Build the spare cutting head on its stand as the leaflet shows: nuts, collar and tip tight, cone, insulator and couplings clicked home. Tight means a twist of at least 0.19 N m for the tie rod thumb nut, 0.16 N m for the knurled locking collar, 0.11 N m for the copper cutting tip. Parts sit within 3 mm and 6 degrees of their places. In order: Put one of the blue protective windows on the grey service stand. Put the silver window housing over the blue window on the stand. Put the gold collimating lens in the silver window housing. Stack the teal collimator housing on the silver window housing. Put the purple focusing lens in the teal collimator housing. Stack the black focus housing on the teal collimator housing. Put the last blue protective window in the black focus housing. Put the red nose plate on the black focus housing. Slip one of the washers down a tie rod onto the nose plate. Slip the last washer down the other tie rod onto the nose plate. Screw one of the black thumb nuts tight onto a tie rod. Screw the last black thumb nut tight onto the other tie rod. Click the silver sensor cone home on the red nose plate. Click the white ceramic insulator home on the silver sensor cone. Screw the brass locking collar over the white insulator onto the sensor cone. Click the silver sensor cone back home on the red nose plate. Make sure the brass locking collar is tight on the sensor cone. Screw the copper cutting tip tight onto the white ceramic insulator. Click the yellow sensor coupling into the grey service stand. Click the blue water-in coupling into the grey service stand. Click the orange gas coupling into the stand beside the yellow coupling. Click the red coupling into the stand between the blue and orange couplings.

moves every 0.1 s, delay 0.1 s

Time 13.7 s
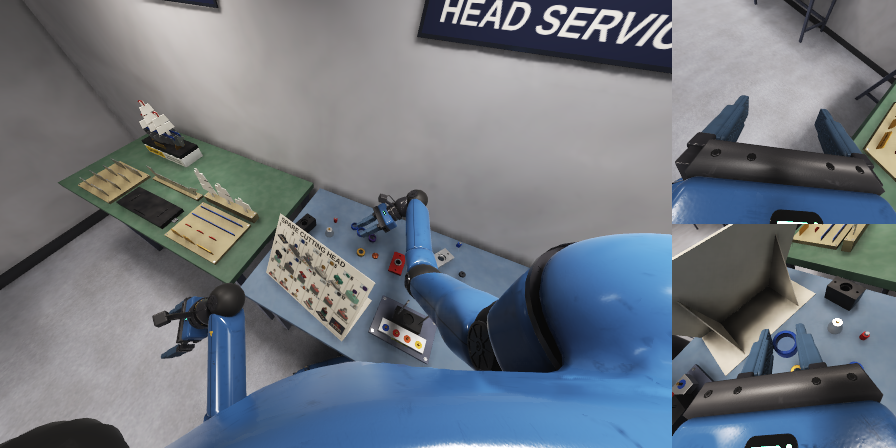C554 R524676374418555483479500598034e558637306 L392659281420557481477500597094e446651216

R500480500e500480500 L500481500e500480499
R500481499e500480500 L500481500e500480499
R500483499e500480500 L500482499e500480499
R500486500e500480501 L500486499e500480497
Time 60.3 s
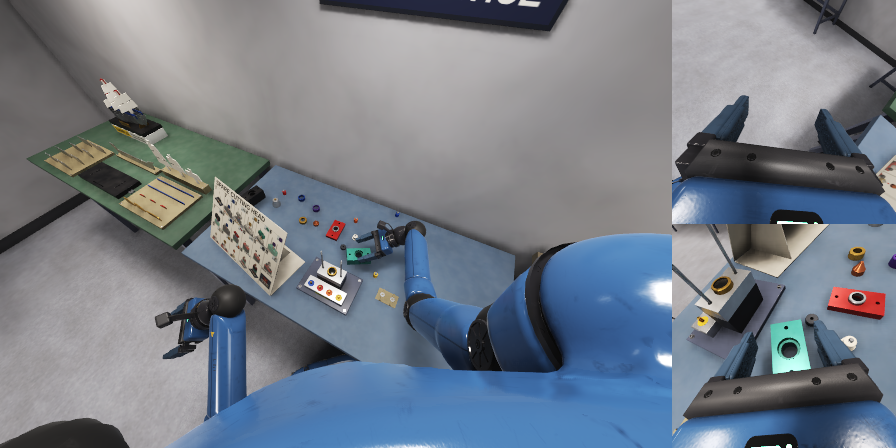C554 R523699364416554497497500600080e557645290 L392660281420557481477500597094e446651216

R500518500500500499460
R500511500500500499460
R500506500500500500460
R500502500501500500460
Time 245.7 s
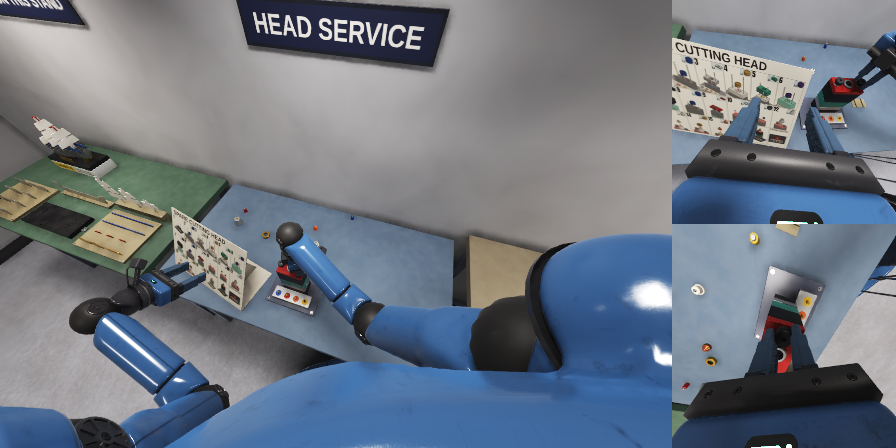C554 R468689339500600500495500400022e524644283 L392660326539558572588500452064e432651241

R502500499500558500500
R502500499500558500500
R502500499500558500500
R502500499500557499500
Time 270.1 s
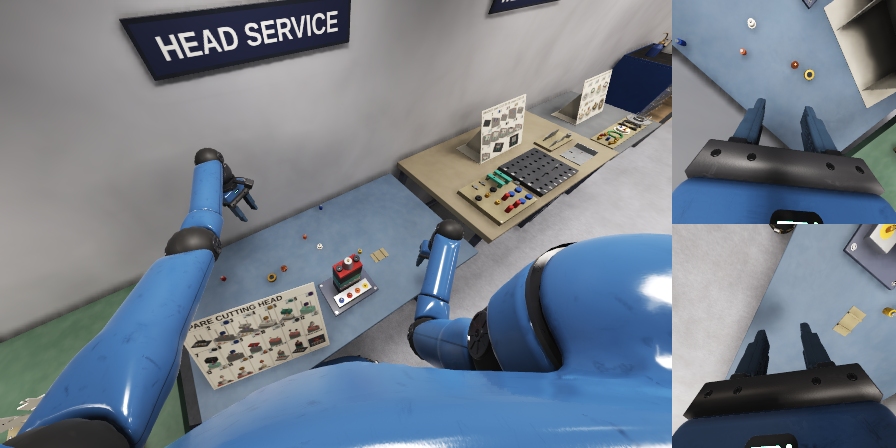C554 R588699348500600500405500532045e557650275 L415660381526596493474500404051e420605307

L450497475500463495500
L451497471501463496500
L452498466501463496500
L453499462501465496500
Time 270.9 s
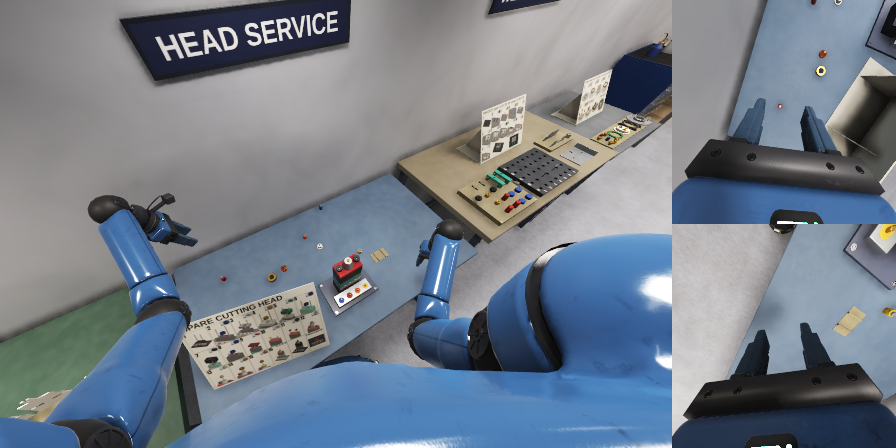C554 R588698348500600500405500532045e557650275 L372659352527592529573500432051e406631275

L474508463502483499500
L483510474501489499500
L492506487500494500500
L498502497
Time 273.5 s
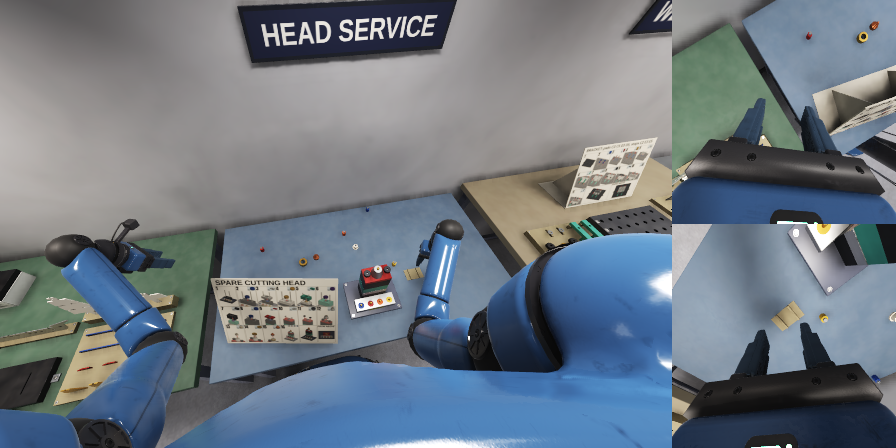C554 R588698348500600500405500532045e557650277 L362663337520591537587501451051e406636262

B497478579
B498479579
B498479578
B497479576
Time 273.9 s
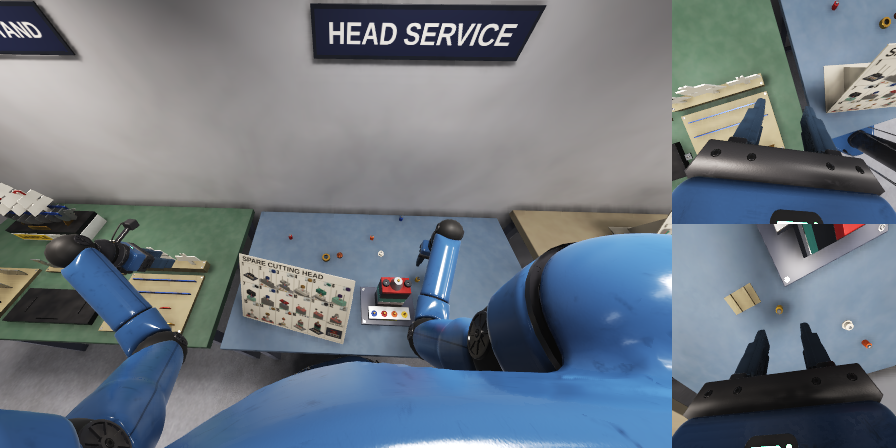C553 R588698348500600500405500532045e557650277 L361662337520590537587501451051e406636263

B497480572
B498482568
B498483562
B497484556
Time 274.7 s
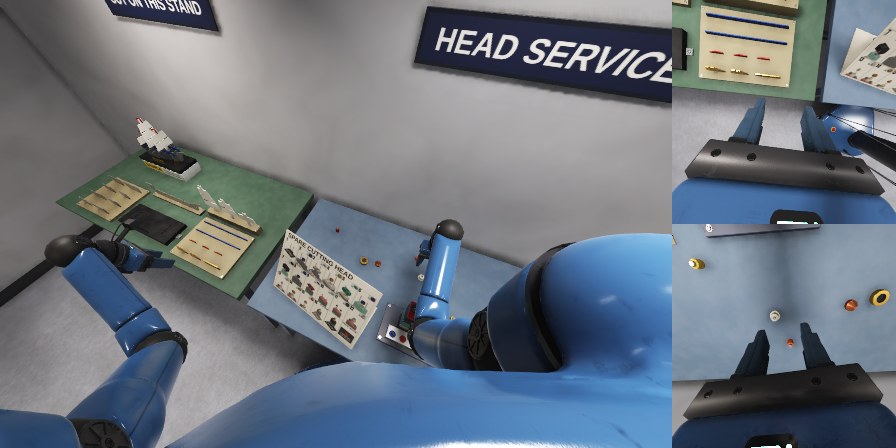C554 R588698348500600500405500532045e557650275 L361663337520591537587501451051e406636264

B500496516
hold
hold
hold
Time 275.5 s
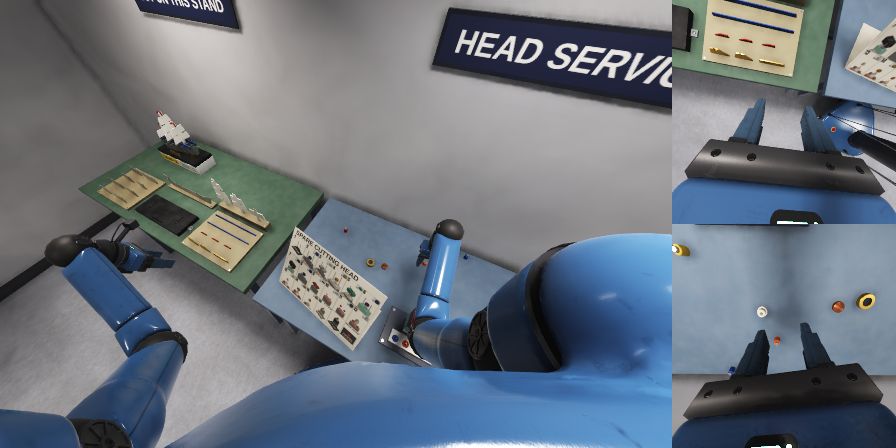C554 R589697348499600498404500526045e558649277 L362663337520591537587501451051e406636265

R509512496490479501500
R511517495488473500500
R511518495486469499500
R511518495485467497500
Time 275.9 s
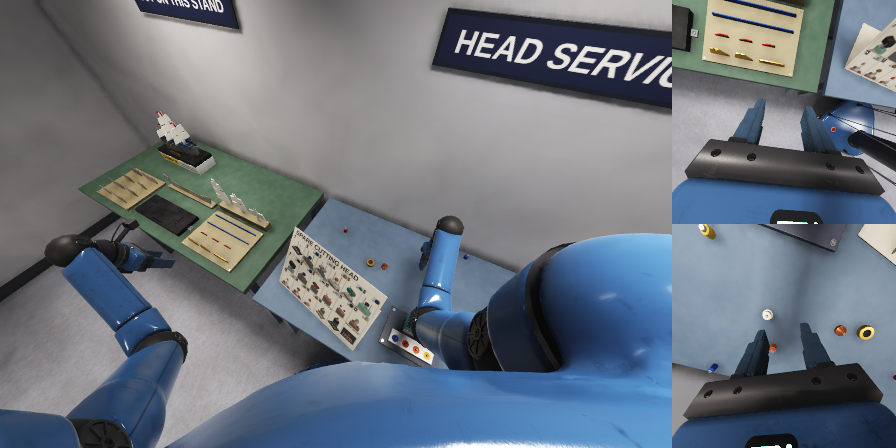C554 R593703346502598482400500491045e561647284 L362663337520591537587501451051e406636265

R511517495486467495500
R511516496487467493500
R511515497487466492500
R511516499488466490500
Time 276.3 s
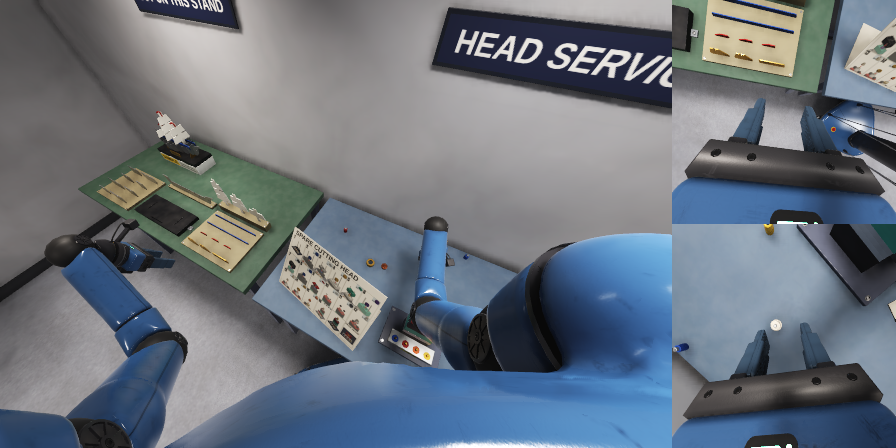C554 R598711344523591467418500443045e559646288 L362663337520591537587501451051e406636265

R512517500490467488500
R511517500492469488500
R510516501494471488500
R509516501496475489500
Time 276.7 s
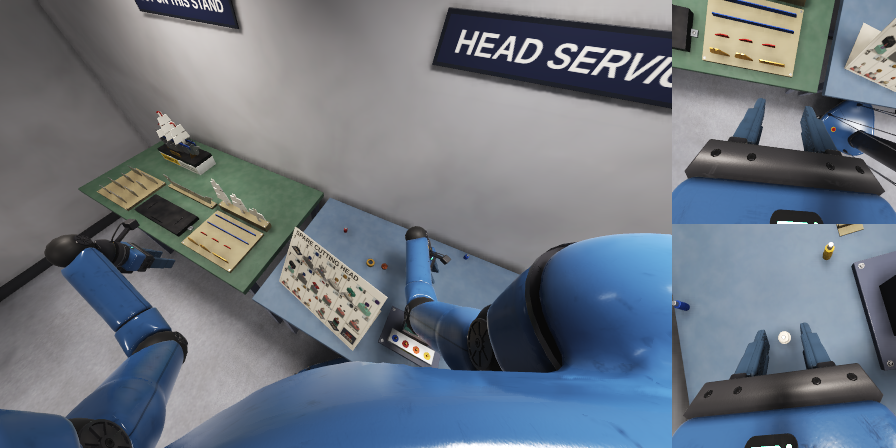C554 R603718344554580472455500411045e555647285 L362663337520591537587501451051e406636265

R507515501498480491500
R504512501499486494500
R502508501500491496500
R501505501500495498500
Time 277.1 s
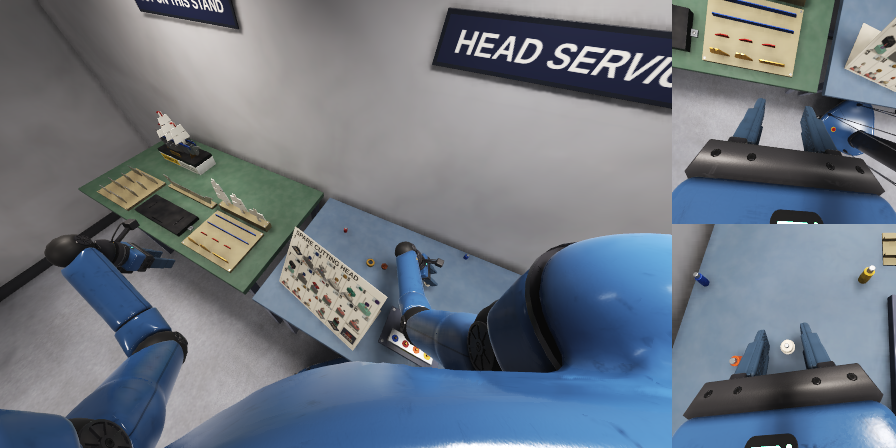C554 R605724345569571486481500402045e554649281 L362663337520591537587501451051e406636265

R501502500
hold
hold
hold
R500510500
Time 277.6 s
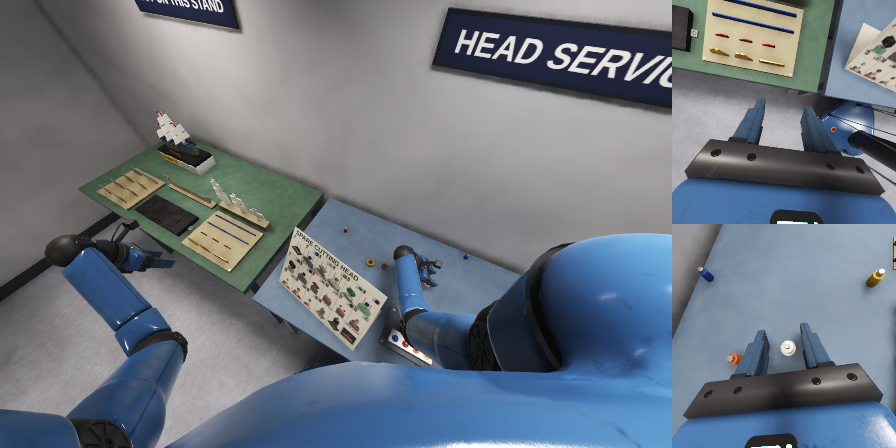C554 R606725345570571488484500401045e553649280 L362663337520591537587501451051e406636265

R500519501501500500500
R500520501
R500518500500500500460
R500512500500500500460
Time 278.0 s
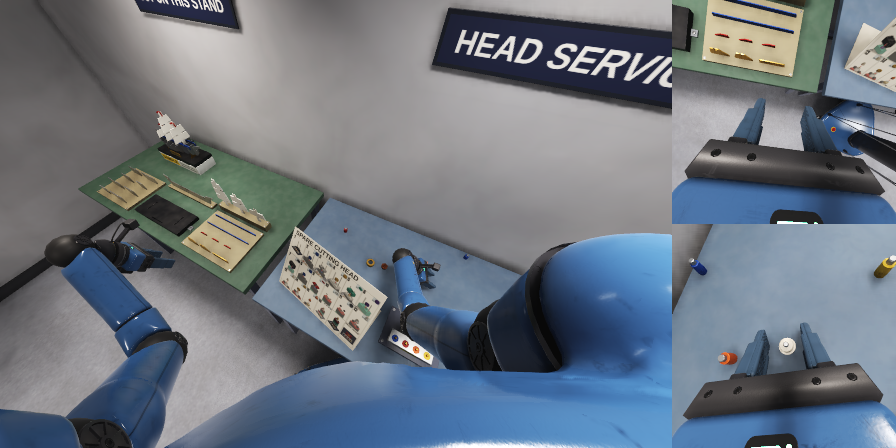C554 R606733345570571489484500401045e554647286 L362663337520591537587501451051e406636265

R500506500500500500460
hold
R500500500500500501462
hold
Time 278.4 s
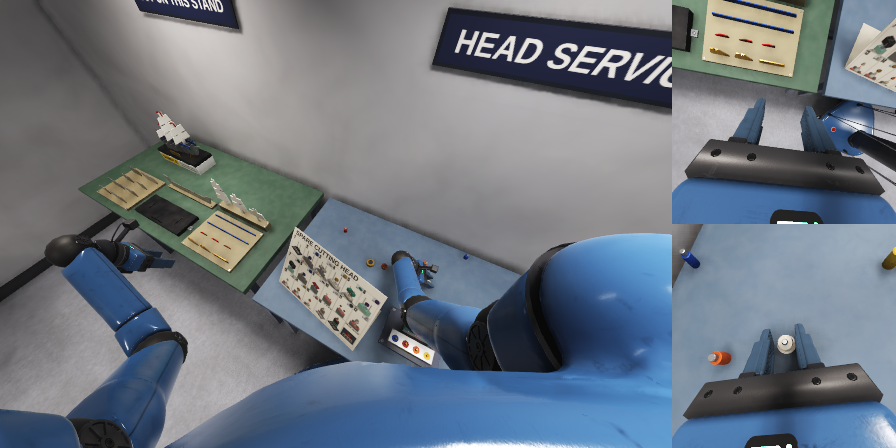C554 R606735345570571489484500401020e555646288 L362663337520591537587501451051e406636265

R500500500500500500500
hold
hold
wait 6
R500497500
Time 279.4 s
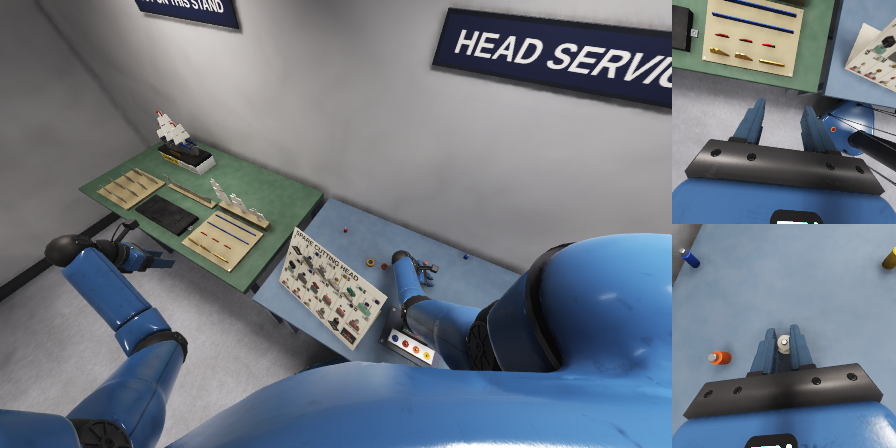C554 R606735345570571489484500401019e555646288 L362663337520591537587501451051e406636265

R500492500
R499486499
R499480498500499500500
R497474494500498500500
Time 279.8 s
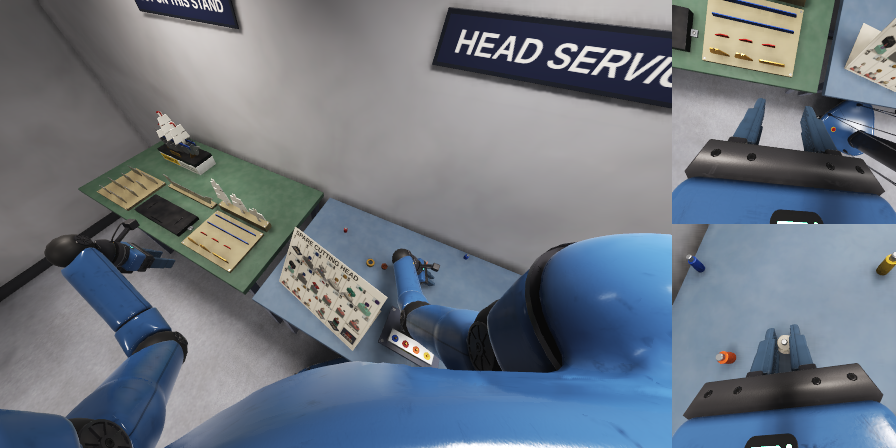C554 R605729345570571489484500401019e554648282 L362663337520591537587501451051e406636265

R493469489500497499500
R490465485500496499500
R487461481500495500500
R485459477500494500500
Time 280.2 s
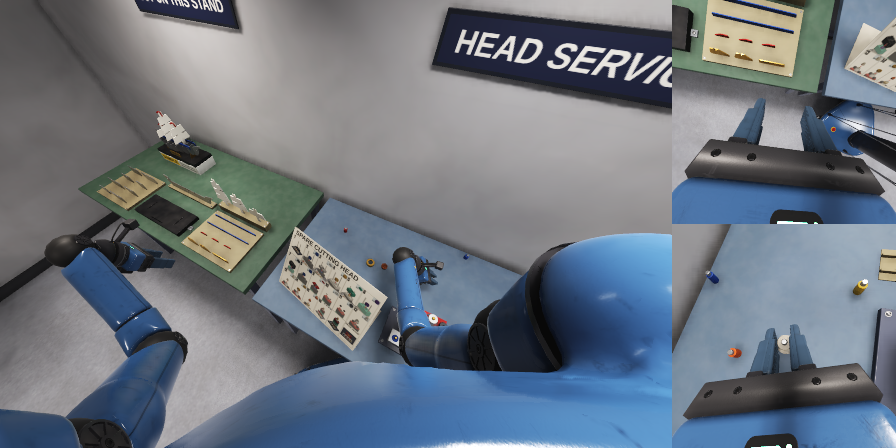C554 R601714339570571494491501400019e551652265 L362663337520591537587501451051e406636265

R483458474500493499500
R481457472500492499500
R480455470499491499500
R479455468499491499500
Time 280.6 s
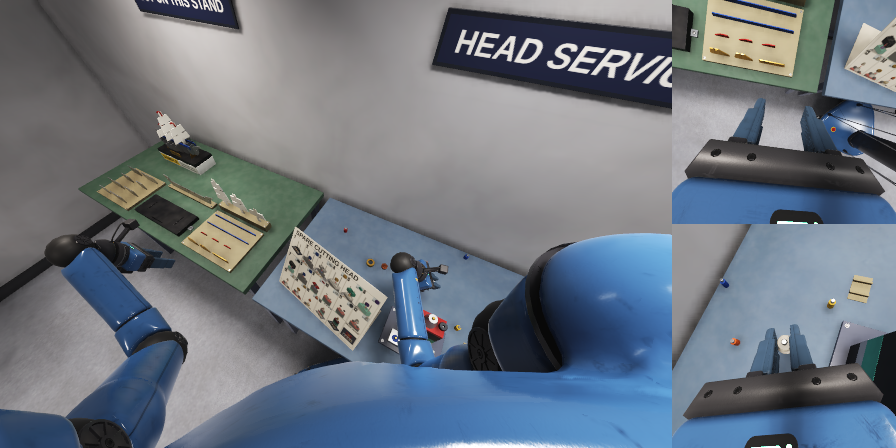C554 R592695327570571503503501400019e549651245 L362663337520591537587501451051e406636265

R478456467500492500500
R478459468500493500500
R479464470499494499500
R482472473499495499500
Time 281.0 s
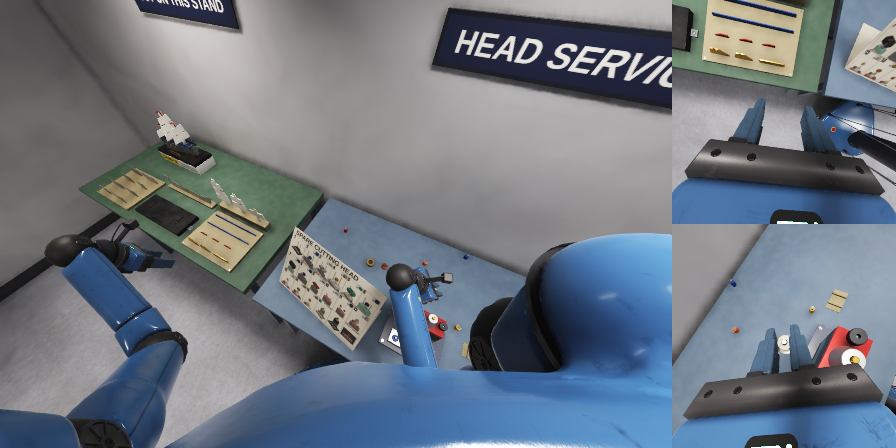C554 R582676313570571511515501401019e555647228 L362663337520591537587501451051e406636266

R486480477500497500500
R490491484500498500500
R494500490
R497503495
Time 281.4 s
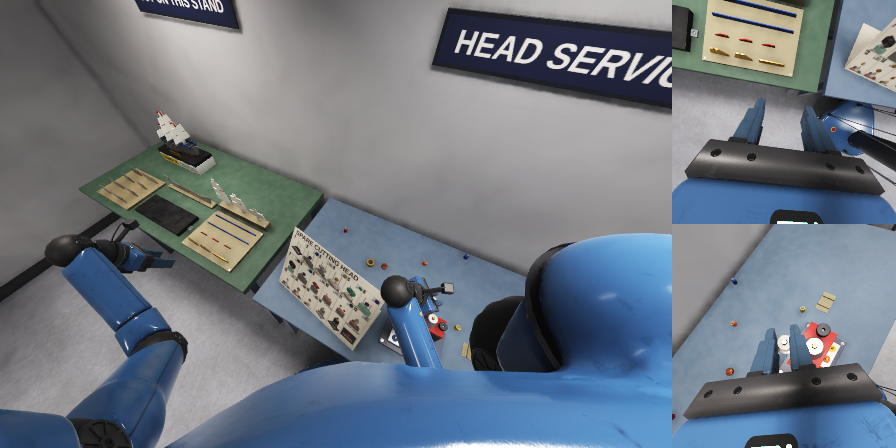C554 R577672305570570514519501402019e561645222 L362663337520591537587501451051e406636265

hold
R499501500
hold
hold
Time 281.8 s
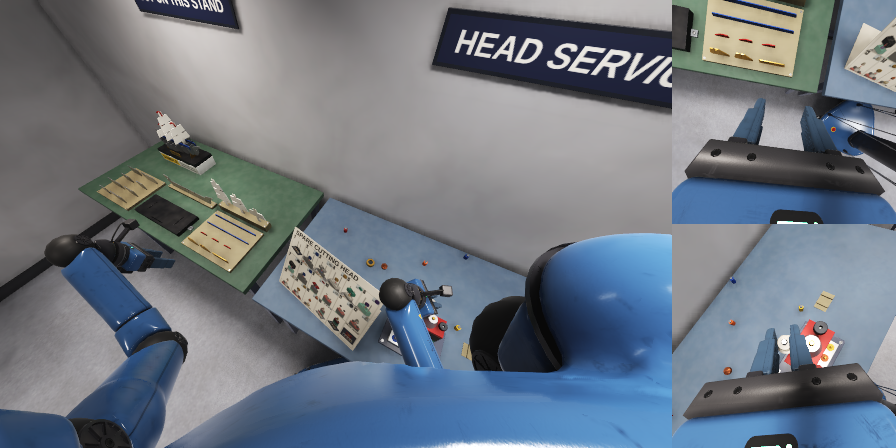C554 R577672304570570514519501402019e561644222 L362663337520591537587501451051e406636265

hold
R502500493
R503501485
R503504481499500501500
R503506482
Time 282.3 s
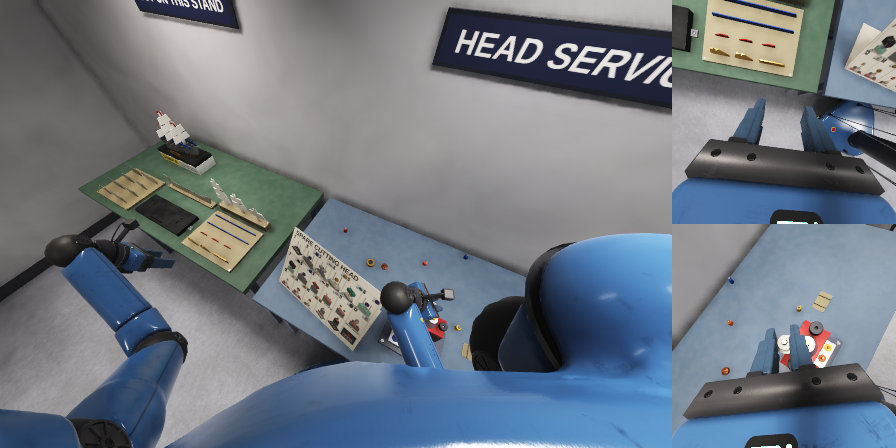C554 R578673300569571514519500402019e564642217 L362663337520591537587501451051e406636265

R503505486
R502504491
R500503497
R500503500
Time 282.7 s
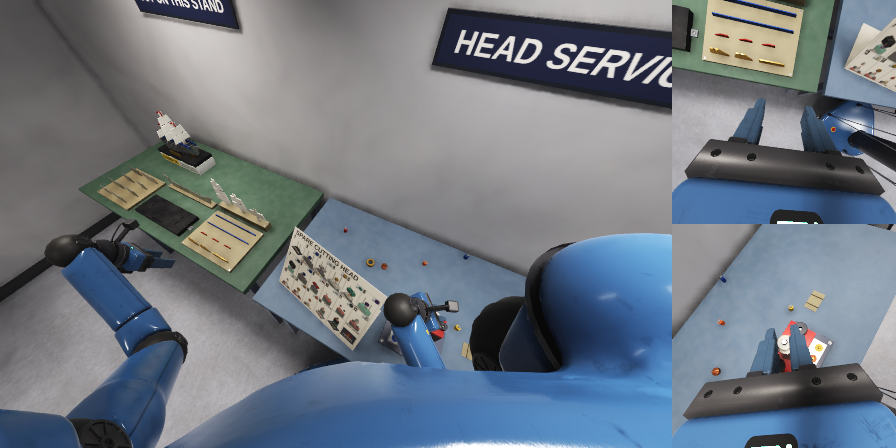C554 R579675295569571513519500402019e566639213 L362663337520591537587501451051e406636266

R500503500
R500503500
R500503500
R500503500
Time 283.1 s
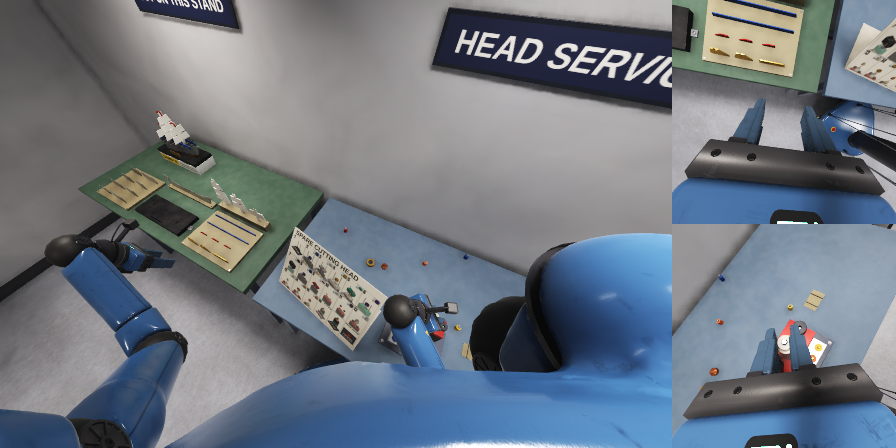C554 R579676295569571513519500402019e566639213 L362663337520591537587501451051e406636265

R500503500
hold
hold
hold
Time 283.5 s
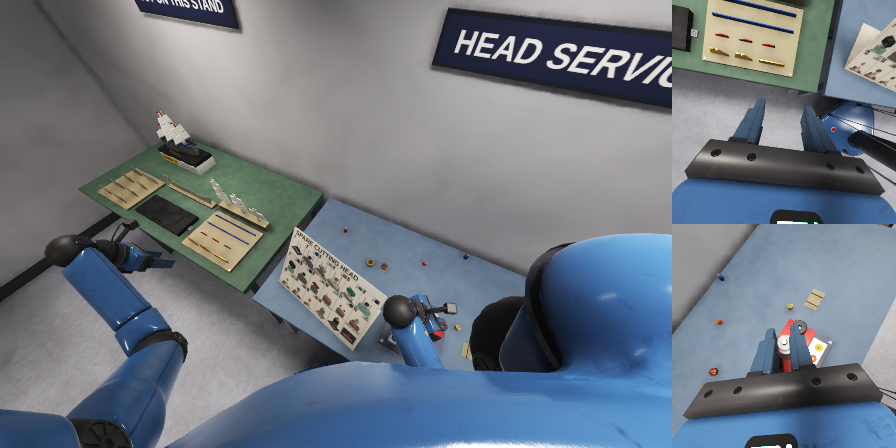C554 R579677295569571513519500402019e566639213 L362663337520591537587501451051e406636265

R499502500
R499504500
R500505500
R500507500
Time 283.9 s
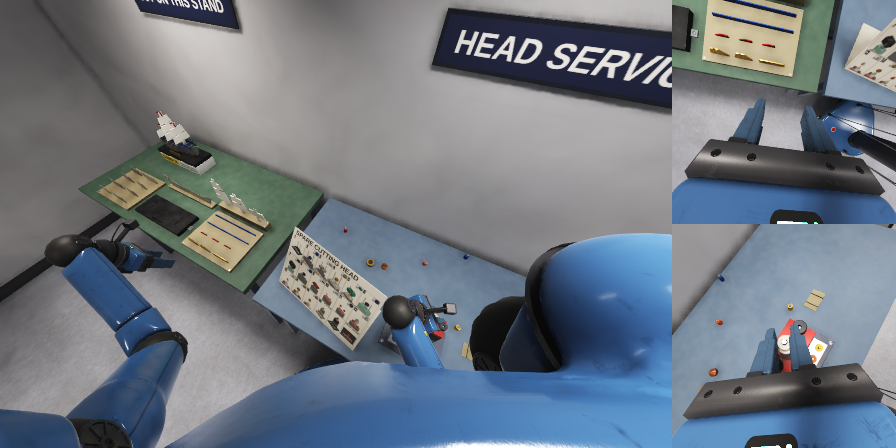C553 R579677295570570513519500402019e567639213 L362663337520590537587501451051e406636266

R500509500
R500510500
hold
hold
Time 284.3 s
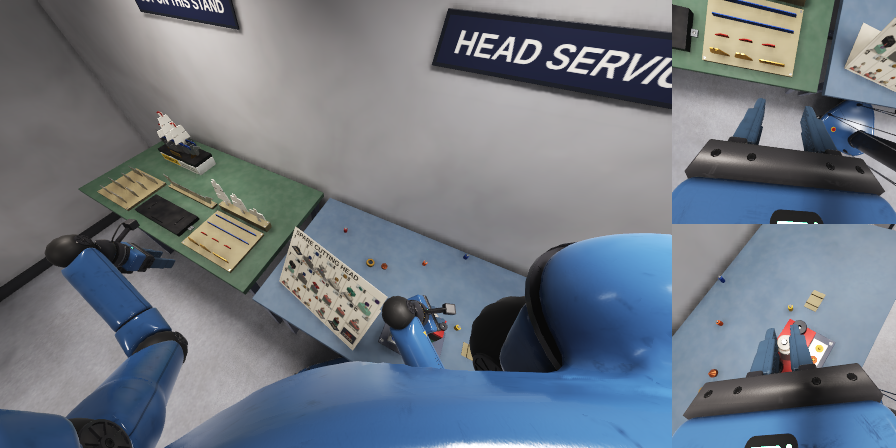C553 R579678296570570513519500402019e567639214 L362663337520590538587501451051e407636266

R500505500
R500501500
R499499500
R499498500
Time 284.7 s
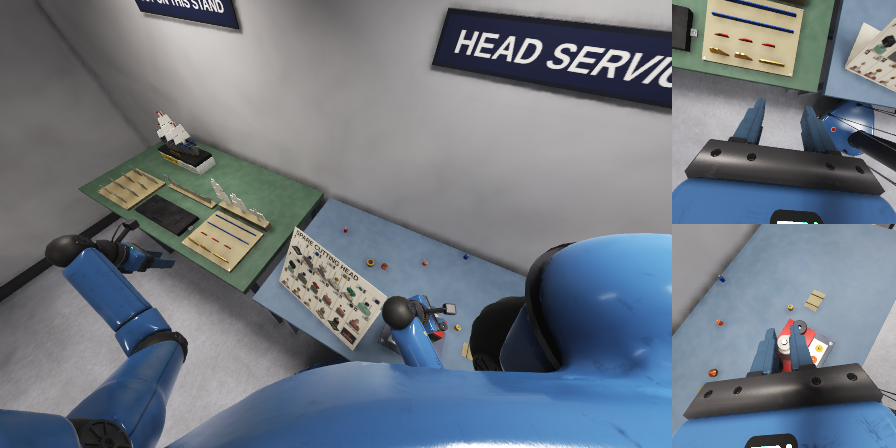C554 R579677295569571513519500402019e566639213 L362663337520591537587501451051e406636265

hold
hold
hold
hold
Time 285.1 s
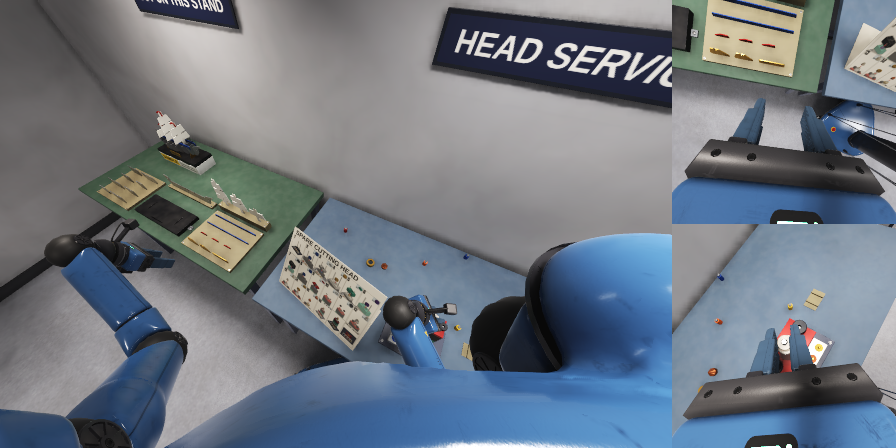C554 R579677295569571513519500402019e566639212 L361662337520591537587501451051e406636265

hold
R499499500500500500510
hold
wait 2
R500501500
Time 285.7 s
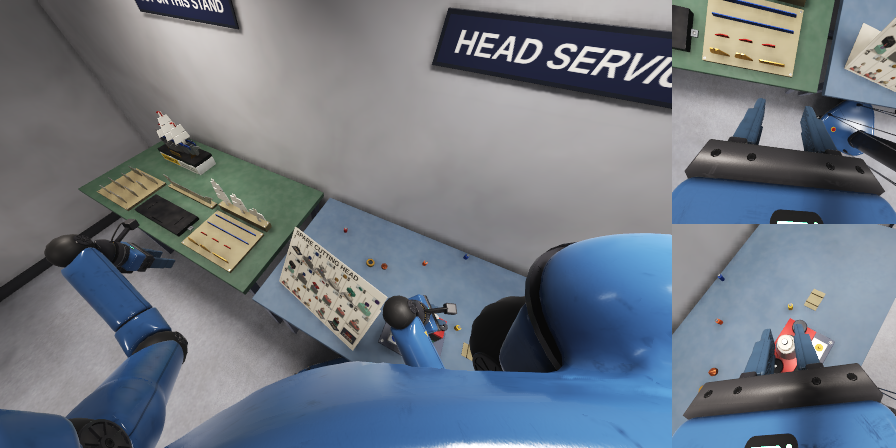C554 R579677295569571513519500402029e566639213 L362663337520591537587501451051e406636265

hold
hold
hold
R500493500
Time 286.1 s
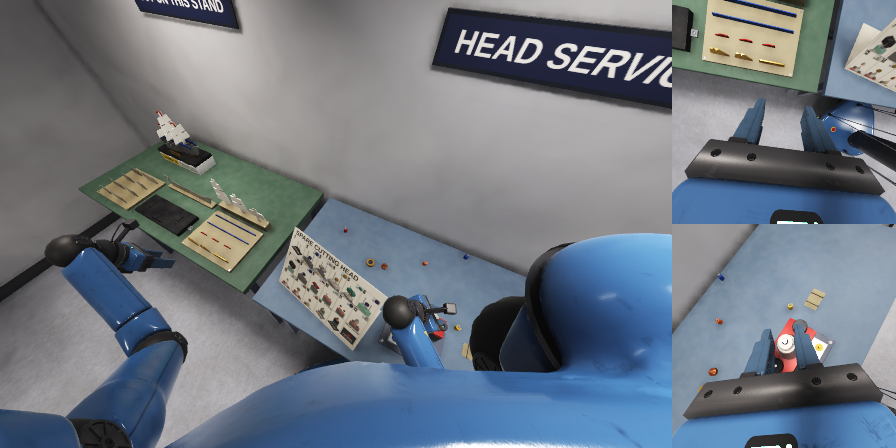C554 R579677295569571513519500402029e566639213 L362663337520591537587501451051e406636265

R500485501
R497480507500499501500
R492482516499498503500
R485498531498497506500
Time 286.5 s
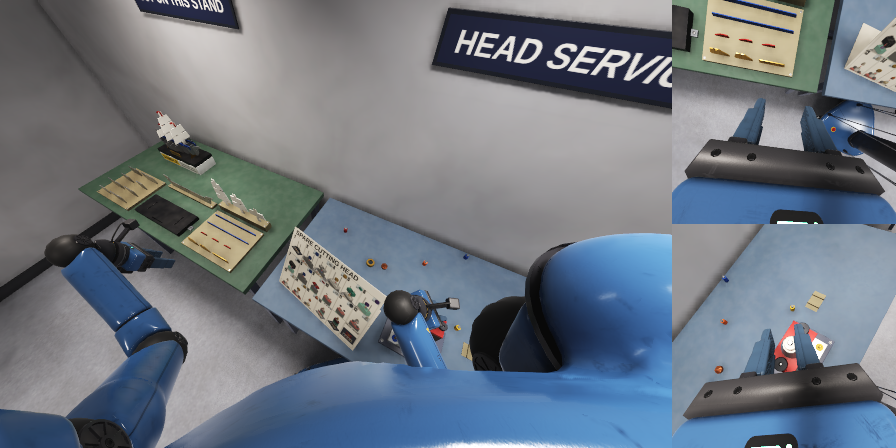C553 R577670299567573514520500402029e564642217 L362663337520591537587501451051e406636266

R479516545498496509503
R477528551497495511500
R476533551497494513516
R475535549496493515500
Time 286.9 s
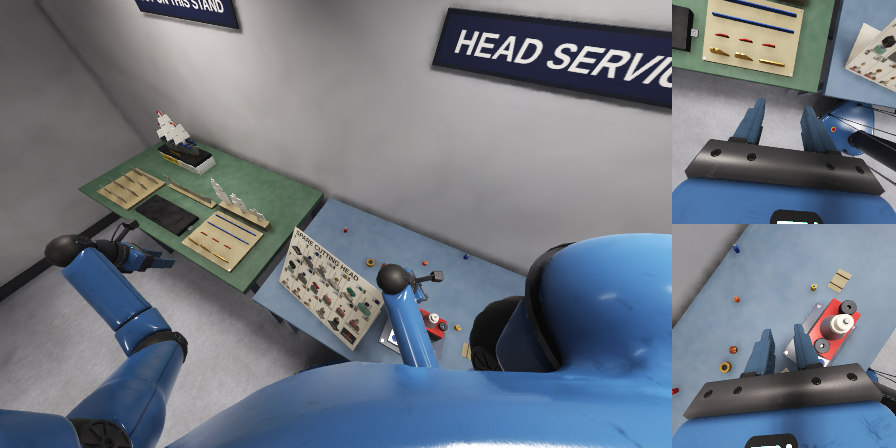C554 R567681320554583515527499404033e555649235 L362663337520591537587501451051e406636265

R475536547495493516526
R475537546495493516500
R475538546495492516503
R475539546494492516500
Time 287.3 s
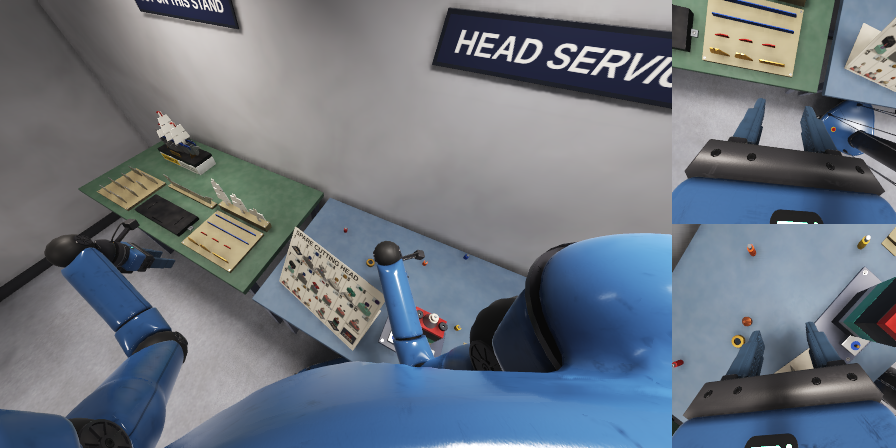C554 R556697341531594512538499408062e550652256 L362663337520591537587501451051e406636266

R476539545494492516500
R477539542494493514500
R479537538495494512500
R482533532496496510500
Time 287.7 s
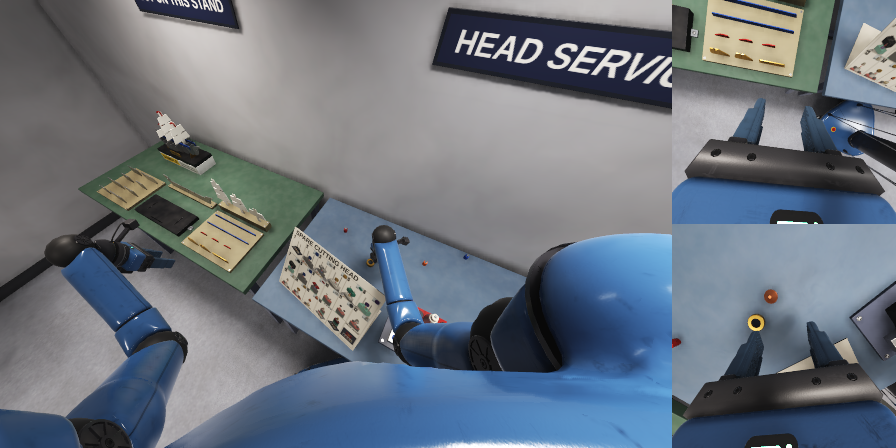C554 R546714360510599504548499412062e548649278 L362663337520591537587501451051e406636265

R485530526497497508500
R489525519498497505500
R493520512499498503500
R495514506499499502500
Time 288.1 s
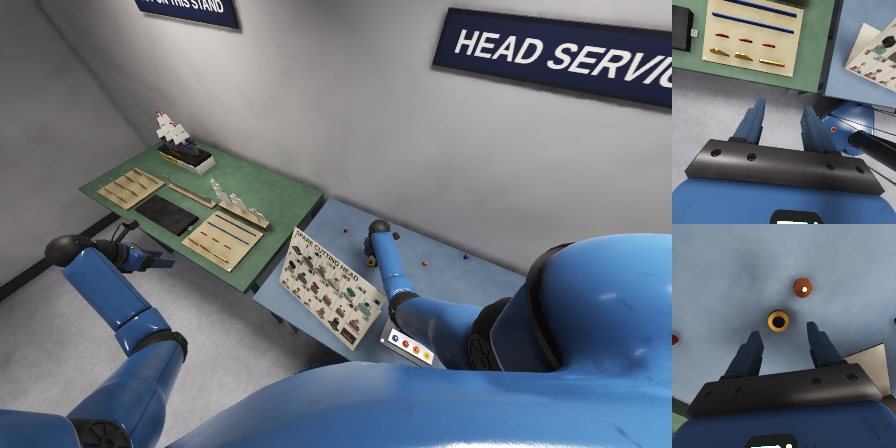C554 R542726369502600500551500414062e547645292 L362663337520591537587501451051e406636265

R498509503
R499506501500500501500
hold
hold
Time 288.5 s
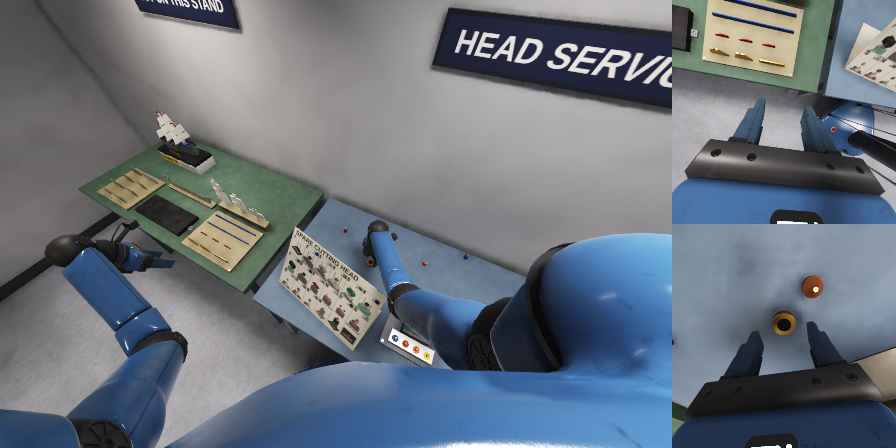C554 R541729370500600500552500414062e547643295 L362663337520591537587501451051e406636265

hold
R501510500
R502520501501500500500
R501522501
R501518501500500501460
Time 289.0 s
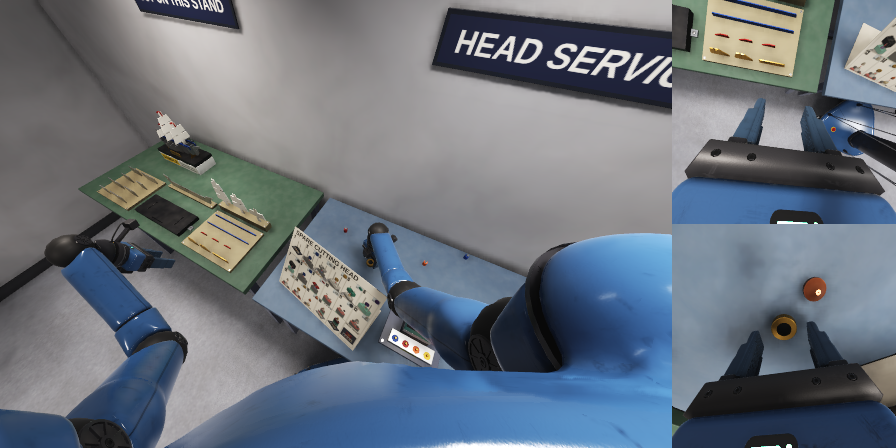C554 R541734370500600500552500414062e547642299 L362663337520591537587501451051e406636265

R500512500500500501460
R500506500501500500460
hold
R500501499500500500460
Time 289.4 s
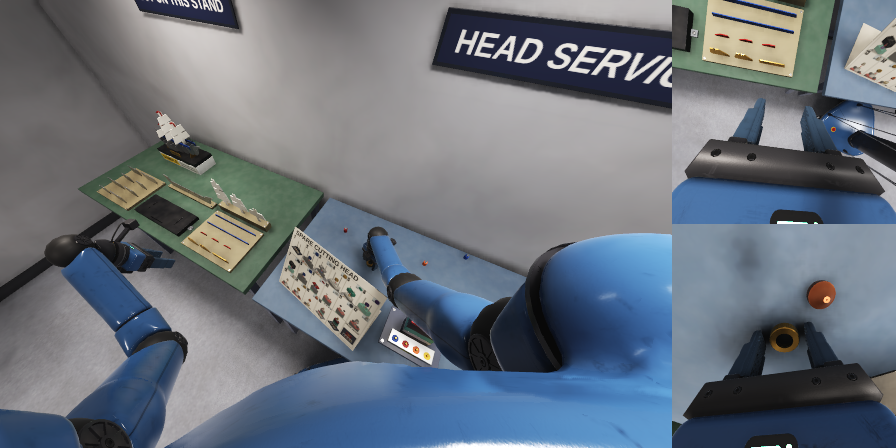C554 R542739370500600500552500414042e547640301 L362663337520591537587501451051e406636265

R499502501500500500462
hold
hold
R500501500
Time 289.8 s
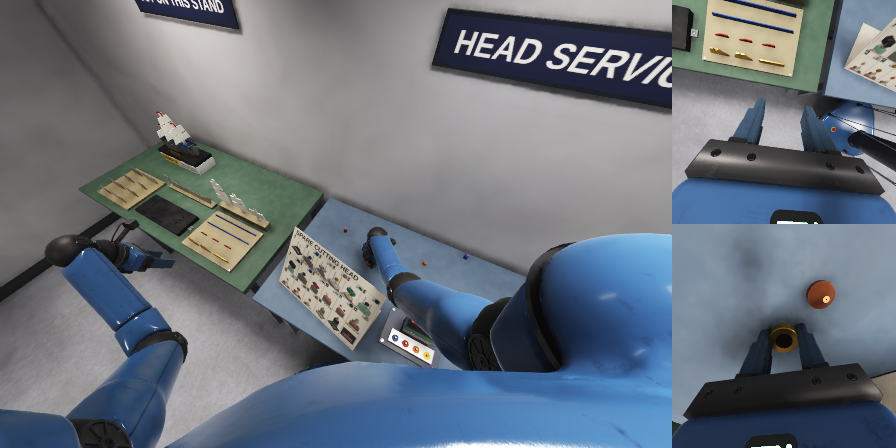C554 R541739371500600500552500414037e546640302 L362663337520591537587501451051e406636266

hold
hold
R500498499
R500494499
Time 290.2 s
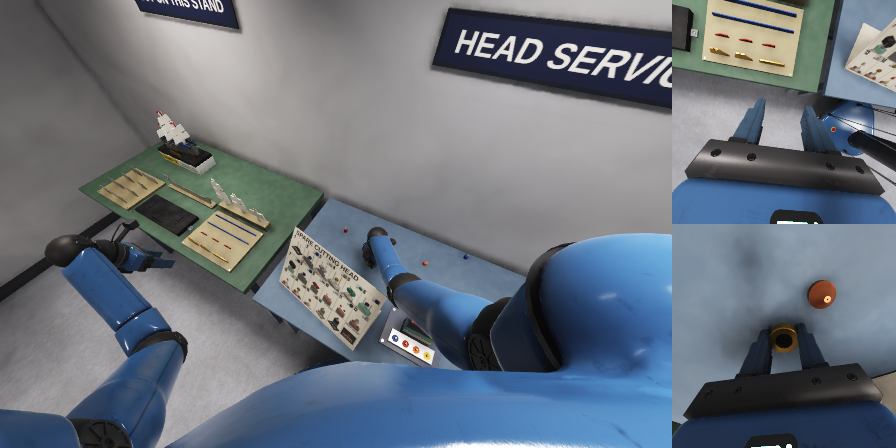C554 R541739371500600500552500414037e547641301 L362663337520591537587501451051e406636265

R500486500500499500500
R498479500500497500500
R491469499500494500500
R483461499500491500500
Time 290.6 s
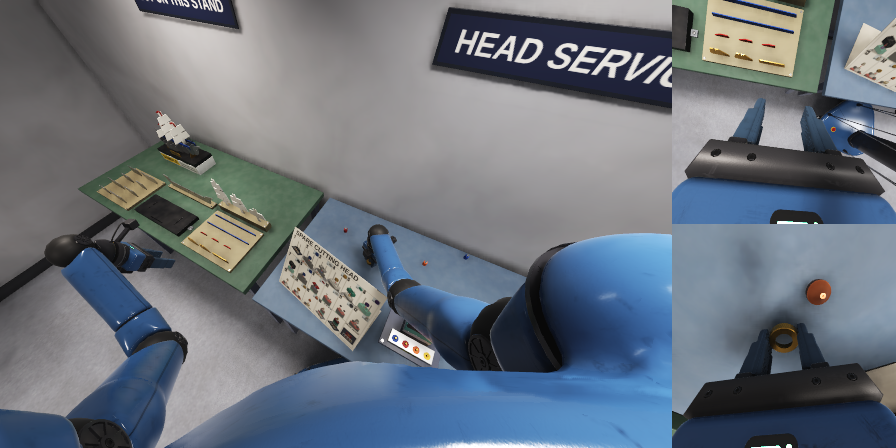C554 R541732370500600501554501416037e546644295 L362663337520591537587501451051e406636265

R475458499500487500500
R469458498499485500500
R465460498499483500500
R462462499499483500500
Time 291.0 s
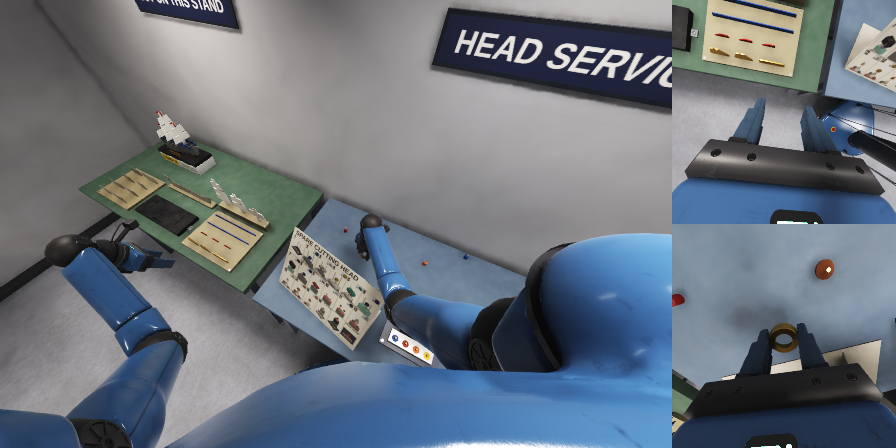C554 R529713370500600501570501429037e543645291 L362663337520591537587501451051e406636265

R462466499499484500500
R464471499500486500500
R468479498500490500500
R473487499500493501500
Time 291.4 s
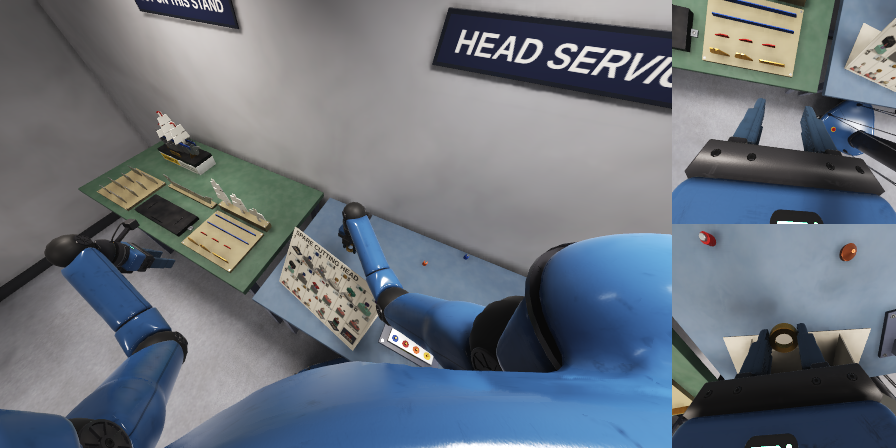C554 R513699369500600501585500447037e537643293 L362663337520591537587501451051e406636265

R482497499500496501500
R491504499499498500500
R497505500
hold
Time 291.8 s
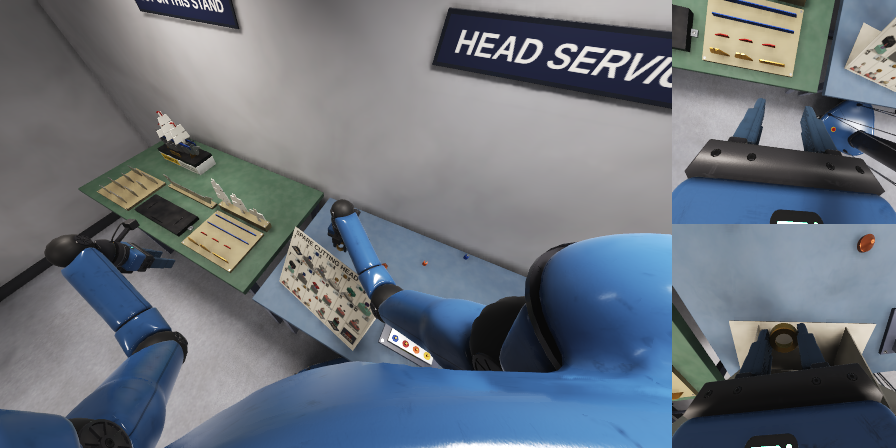C554 R506699369500600500588500452037e535642295 L362663337520591537587501451051e406636265

hold
hold
R500500500
hold
B500500499
